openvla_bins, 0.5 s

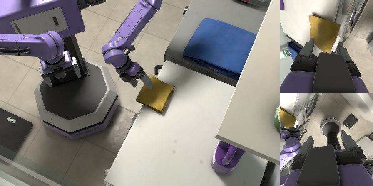R -268 -55 1302, 3 42 91, -94 31 -11, 94. L 10 -38 1544, 54 55 64, -73 -8 68, 78. Camera 1448, -3 -42 -91

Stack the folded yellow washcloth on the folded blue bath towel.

128 128 128 128 128 128 255 126 134 144 105 170 111 211
